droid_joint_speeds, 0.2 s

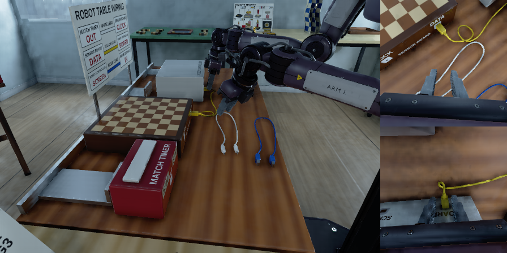R joints 15 0 29 80 12 -83 135, 520 -416 833, 20 1 -98, -7 100 0, 30. L joints 2 -3 -39 95 0 -71 -2, 450 -98 873, 34 -30 -89, -66 -75 0, 27. Torso joints 823. Base. Camera 459 613 1216, 12 -86 -50, -99 -14 -1

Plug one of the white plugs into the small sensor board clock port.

[-0.04, 0.00, -0.04, 0.15, 0.03, -0.11, 0.00, 0.73, 0.11, 0.17, -0.33, 0.04, 0.59, -0.04, 0.41, 0.76, 0.000, 0.000, 0.000, 0.00]
